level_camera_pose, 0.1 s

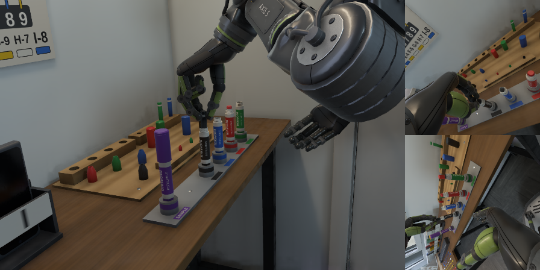R 200 212 743, -67 -8 -74, -49 79 37, 96, tips 15 -12 123, 21 106 124, 4 106 125, -13 107 122, -28 104 102. L -10 174 681, -3 100 -4, 95 1 -32, 2, tips 15 -36 124, 24 -53 125, 6 -53 125, -10 -43 56, -22 -41 51. Camera 1045, -2 30 95, 100 6 0
R550553436433492426451579537096t500500500i500500500m500500500r500500500l500500500 L498544420497600496595501468002t500500500i500500500m500500500r500500500l500500500

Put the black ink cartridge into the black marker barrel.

L497545420497600496595501468000t501488496i498507497m500504498l501501501
